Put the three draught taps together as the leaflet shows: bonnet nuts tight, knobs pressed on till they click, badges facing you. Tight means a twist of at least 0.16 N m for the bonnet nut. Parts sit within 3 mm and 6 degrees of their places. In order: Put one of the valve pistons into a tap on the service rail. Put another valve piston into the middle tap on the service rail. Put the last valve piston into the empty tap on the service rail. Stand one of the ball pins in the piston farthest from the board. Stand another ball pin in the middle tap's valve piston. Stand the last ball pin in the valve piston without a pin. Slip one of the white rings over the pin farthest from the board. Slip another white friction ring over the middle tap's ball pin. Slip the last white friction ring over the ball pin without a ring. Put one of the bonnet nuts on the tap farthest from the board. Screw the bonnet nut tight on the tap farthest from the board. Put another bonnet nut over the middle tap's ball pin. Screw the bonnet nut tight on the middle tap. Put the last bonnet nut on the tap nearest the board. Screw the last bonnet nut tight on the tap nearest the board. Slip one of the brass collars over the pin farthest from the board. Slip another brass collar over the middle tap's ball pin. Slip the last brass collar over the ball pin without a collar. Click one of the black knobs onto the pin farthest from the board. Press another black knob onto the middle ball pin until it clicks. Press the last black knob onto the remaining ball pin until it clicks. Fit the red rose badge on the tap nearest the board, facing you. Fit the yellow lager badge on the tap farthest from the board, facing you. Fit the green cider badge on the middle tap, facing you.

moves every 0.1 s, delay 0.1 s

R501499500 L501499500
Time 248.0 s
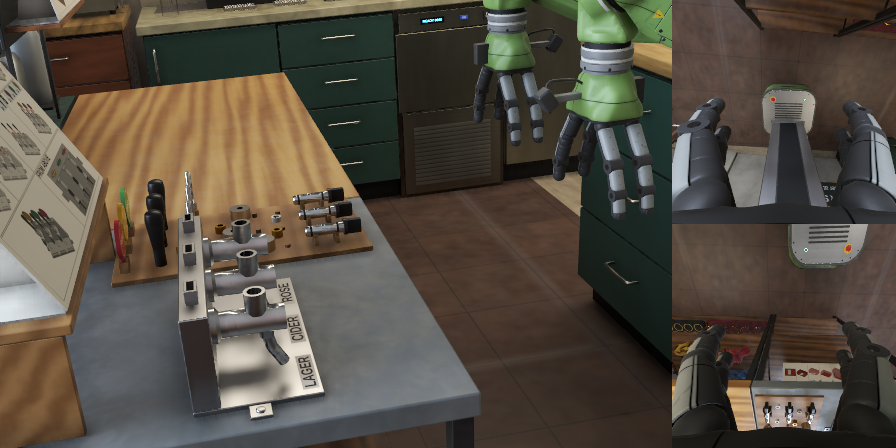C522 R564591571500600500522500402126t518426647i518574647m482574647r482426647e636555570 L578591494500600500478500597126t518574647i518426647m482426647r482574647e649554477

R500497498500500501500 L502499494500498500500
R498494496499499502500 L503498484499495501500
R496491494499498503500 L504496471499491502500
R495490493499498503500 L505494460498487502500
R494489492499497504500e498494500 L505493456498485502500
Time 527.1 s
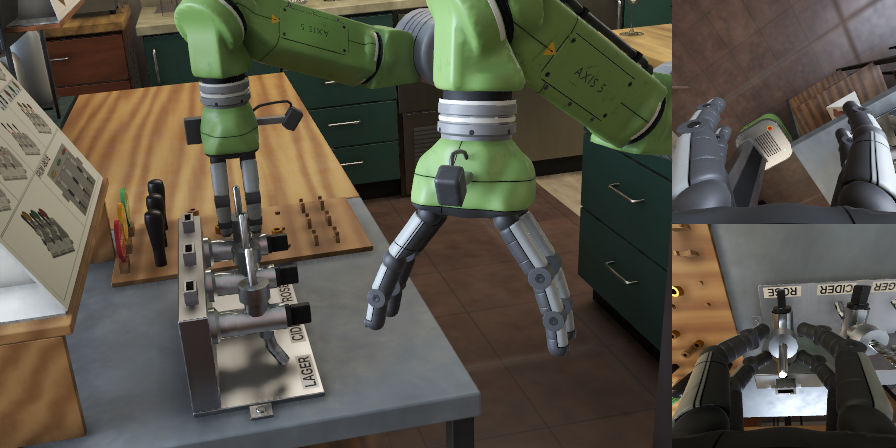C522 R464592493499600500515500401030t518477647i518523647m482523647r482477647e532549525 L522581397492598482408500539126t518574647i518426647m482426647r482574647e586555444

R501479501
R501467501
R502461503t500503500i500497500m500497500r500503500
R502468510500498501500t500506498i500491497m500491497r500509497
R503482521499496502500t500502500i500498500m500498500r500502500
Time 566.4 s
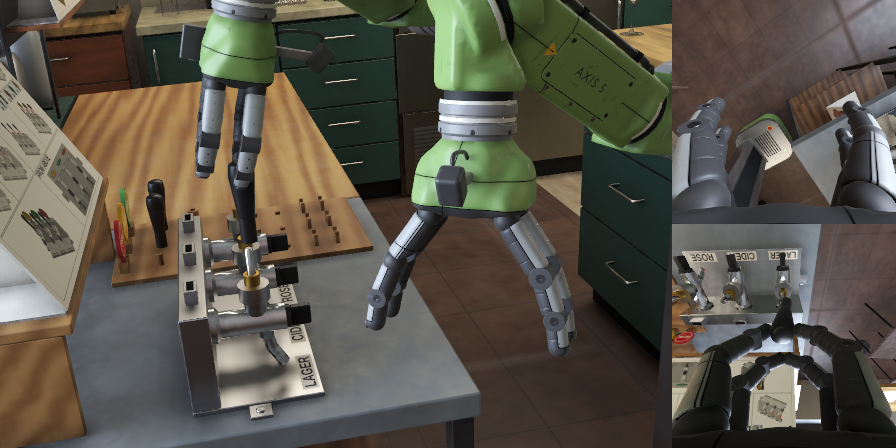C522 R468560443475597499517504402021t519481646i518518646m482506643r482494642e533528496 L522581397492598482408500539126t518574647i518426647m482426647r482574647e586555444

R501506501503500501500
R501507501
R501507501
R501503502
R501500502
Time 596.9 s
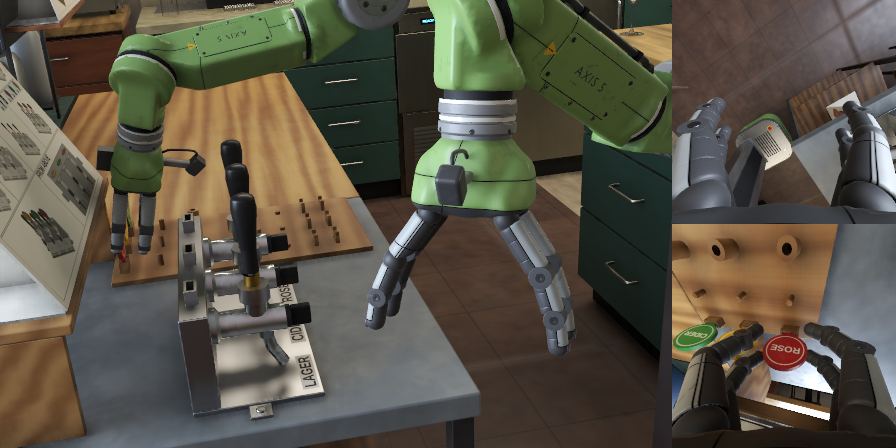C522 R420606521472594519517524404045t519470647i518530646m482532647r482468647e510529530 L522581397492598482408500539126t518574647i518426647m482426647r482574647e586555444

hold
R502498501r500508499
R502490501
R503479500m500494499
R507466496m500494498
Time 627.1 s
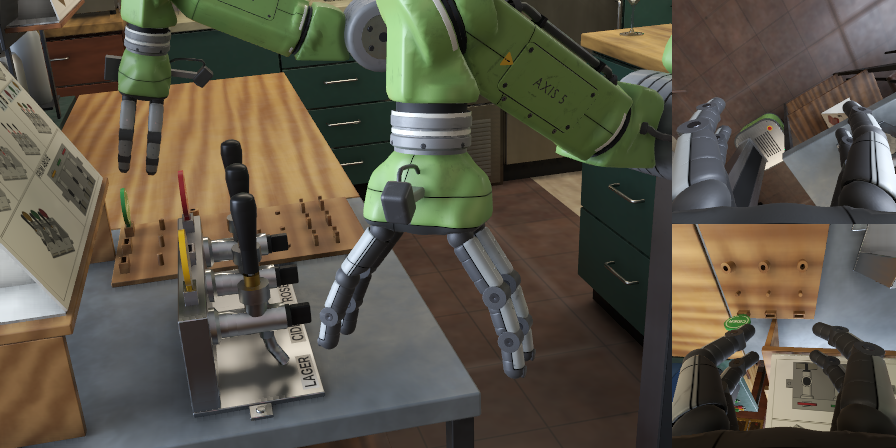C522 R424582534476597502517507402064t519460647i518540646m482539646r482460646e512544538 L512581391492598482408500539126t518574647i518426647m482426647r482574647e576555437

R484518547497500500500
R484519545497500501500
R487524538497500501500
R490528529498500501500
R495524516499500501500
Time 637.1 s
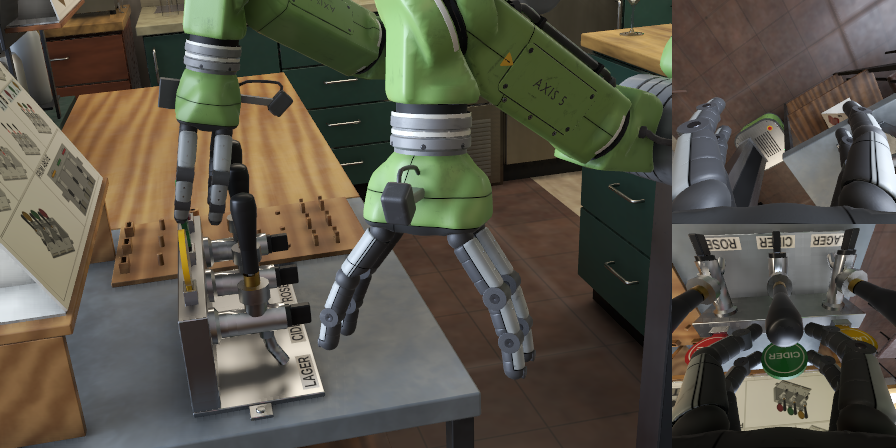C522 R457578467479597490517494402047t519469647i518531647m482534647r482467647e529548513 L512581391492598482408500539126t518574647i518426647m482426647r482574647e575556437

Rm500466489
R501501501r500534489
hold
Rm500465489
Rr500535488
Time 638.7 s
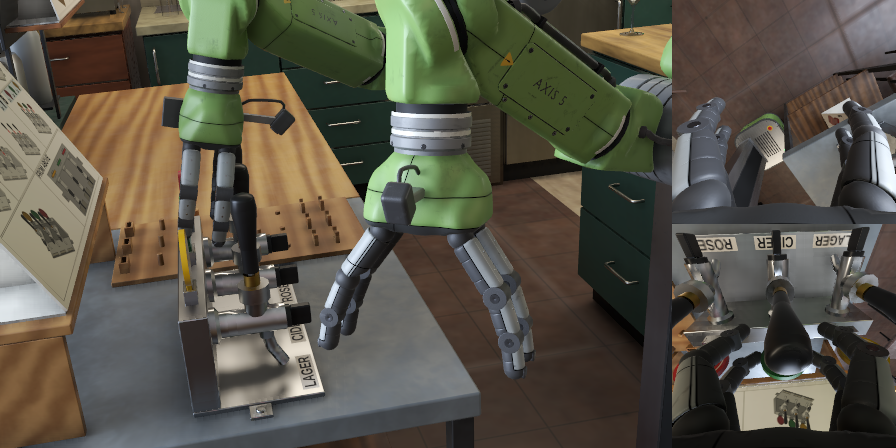C522 R457582466479597489517493402075t519455647i518546647m482535646r482465646e530550513 L512581390492598482408500539126t518574647i518426647m482426647r482574647e575556437

Rm500495499r500505499
Rm500497499r500502500
Rm500499500r500501500
Rm500501500r500499500
Rm500503500r500497500
Rm500505500r500495500
Rm500507501r500493501
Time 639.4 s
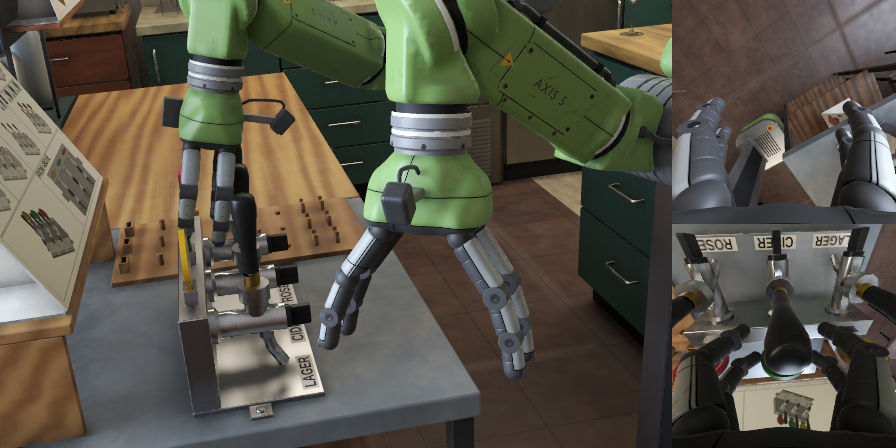C522 R457582466479597489517493402075t519455647i518546647m482537646r482463646e530550513 L512581390492598482408500539126t518574647i518426647m482426647r482574647e575556437

Rm500507501r500493501
Rm500506500r500495500
Rr500497500
Rm500502500
hold
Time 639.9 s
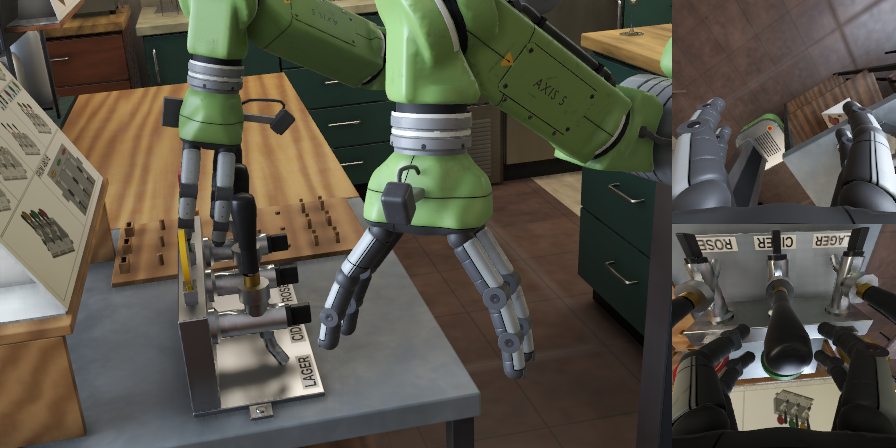C522 R457582466479597489517493402076t519455647i518546647m482546646r482455647e530550513 L512581390492598482408500539126t518574647i518426647m482426647r482574647e575556437

hold
R501490501
R501478501
R503466502
R509460503t500497500i500503500m500502500r500497500
R523464504501500503500t500491500i500508500m500508500r500491500
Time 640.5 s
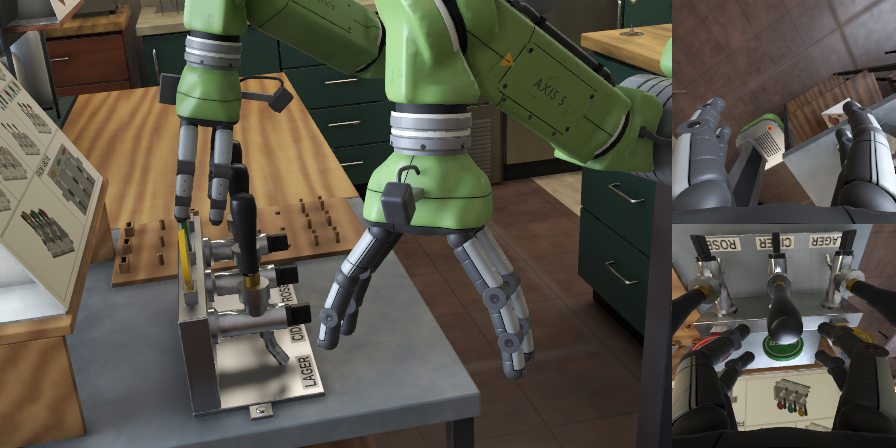C522 R458571467479597489517493402076t519454647i518546647m482546647r482454647e528545512 L512581390492598482408500539126t518574647i518426647m482426647r482574647e575556437

R538474506502500505500t500488500i500512500m500511500r500488500
R547481508502500506500i500509500m500509500
R550484509502500506500
R551487509502500506500
R550489508502500506500
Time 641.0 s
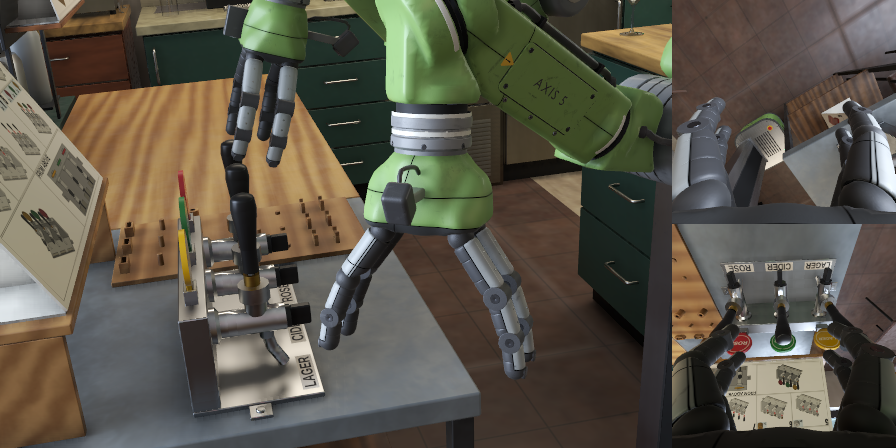C522 R479558471468594491518497402100t519442647i518557647m482557647r482442647e547547518 L513581390492598482408500539126t518574647i518426647m482426647r482574647e575556437

R545497508502500504500
R540506507502500502500
R528511505501500501500
R517511504
R508507502
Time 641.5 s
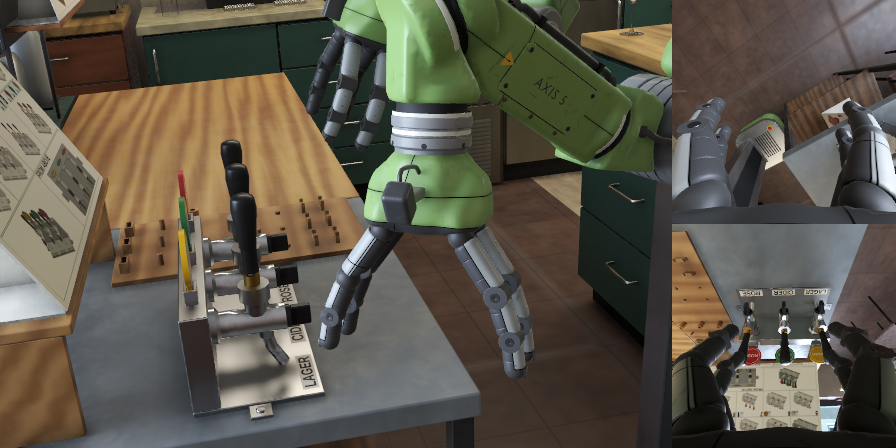C522 R499559474461592492518499402100t519442647i518558647m482558647r482442647e560551526 L513581391492598482408500539126t518574647i518426647m482426647r482574647e575556437

hold
hold
hold
hold
hold
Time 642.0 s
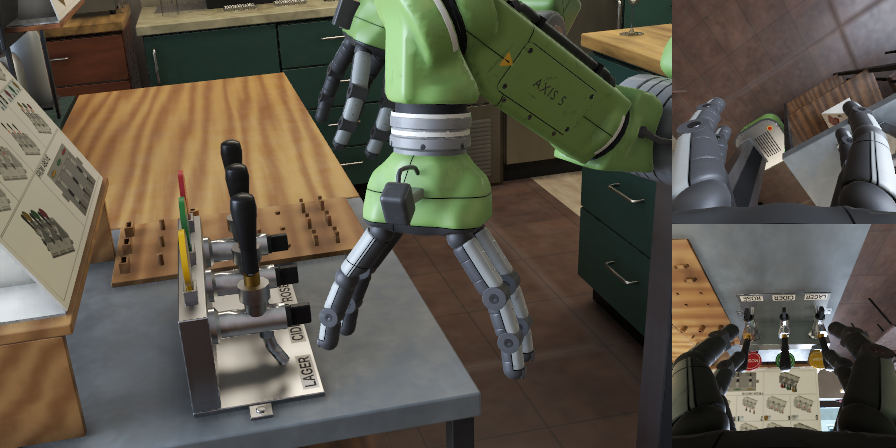C522 R500560474462592493518500402100t519442647i518558647m482558647r482442647e560552526 L512581390492598482408500539126t518574647i518426647m482426647r482574647e575556437

hold
hold
hold
hold
hold
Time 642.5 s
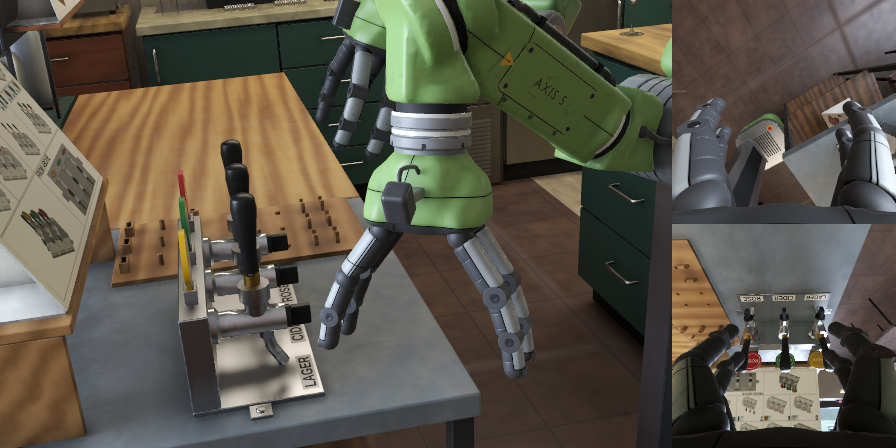C522 R500560474462592493518500402100t519442647i518558647m482558647r482442647e560552526 L512581390492598482408500539126t518574647i518426647m482426647r482574647e575556437

done
